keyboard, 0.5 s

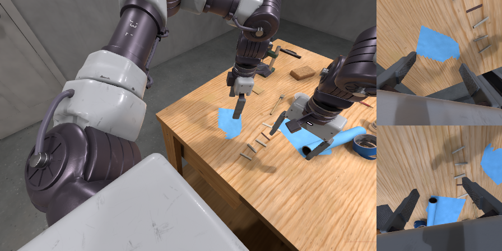R 305 429 266, 0 100 0, -67 0 74, 104. L 170 447 444, 0 100 -1, -5 -1 -100, 104. Camera 555, 0 79 61, 100 0 0

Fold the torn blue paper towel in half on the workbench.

L> d2 f45 s3 e1 x47
